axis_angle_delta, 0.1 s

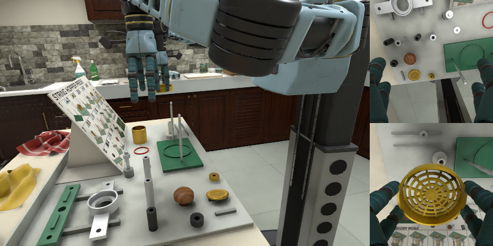R 455 -183 231, 0 0 -100, -17 99 0, 77, tips 19 -46 131, 19 47 131, -19 46 131, -19 -45 131. L 468 162 280, 0 0 -100, 0 -100 0, 112, tips 19 66 131, 19 -66 131, -19 -66 131, -19 66 131. Base. Camera 398 680 377, -3 -94 -34, -100 5 -4

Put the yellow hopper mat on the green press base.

right position: -1.4 5.2 1.0; rotation: 0.30 0.94 0.13 0.3; gripper: 6.2; thumb: 0.0 1.2 0.0; index: 0.0 -1.9 -0.1; middle: 0.0 -1.9 -0.1; ring: 0.0 1.8 -0.1
left position: 0.0 0.0 0.0; rotation: -0.77 0.64 -0.01 0.1
base: 0.0 0.0 0.0
